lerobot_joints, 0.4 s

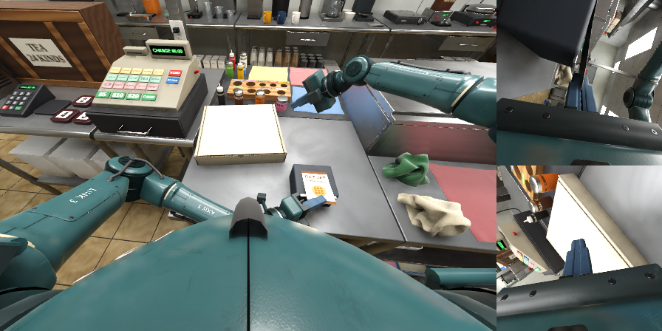R joints 91 43 -99 75 114 -41 -121, 643 -168 162, 43 56 -71, -43 -56 -70, 0. L joints 59 11 -114 112 -45 -48 17, 302 -191 88, 43 -90 -9, 10 -5 99, 0. Torso joints 434. Base. Head 0 52. Camera 105 0 495, 62 0 -79, 0 -100 0
{"right_j1.pos": 90.8, "right_j2.pos": 42.7, "right_j3.pos": -98.9, "right_j4.pos": 75.1, "right_j5.pos": 114.5, "right_j6.pos": -41.3, "right_j7.pos": -121.4, "right_grip.pos": 0, "left_j1.pos": 59.1, "left_j2.pos": 10.9, "left_j3.pos": -114.2, "left_j4.pos": 112.1, "left_j5.pos": -45.2, "left_j6.pos": -48.0, "left_j7.pos": 16.8, "left_grip.pos": 0, "t1.pos": 434.5, "forward.pos": 0.0, "left.pos": 0.0, "turn_left.pos": 0.0, "pan.pos": 0.0, "tilt.pos": 52.0}

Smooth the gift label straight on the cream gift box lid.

{"right_j1.pos": 90.8, "right_j2.pos": 42.7, "right_j3.pos": -98.9, "right_j4.pos": 75.1, "right_j5.pos": 114.4, "right_j6.pos": -41.3, "right_j7.pos": -121.4, "right_grip.pos": 0, "left_j1.pos": 61.5, "left_j2.pos": 10.8, "left_j3.pos": -113.0, "left_j4.pos": 115.5, "left_j5.pos": -37.4, "left_j6.pos": -48.9, "left_j7.pos": 14.5, "left_grip.pos": 0, "t1.pos": 434.5, "forward.pos": -0.1, "left.pos": 0.0, "turn_left.pos": 0.0, "pan.pos": -0.1, "tilt.pos": 51.9}
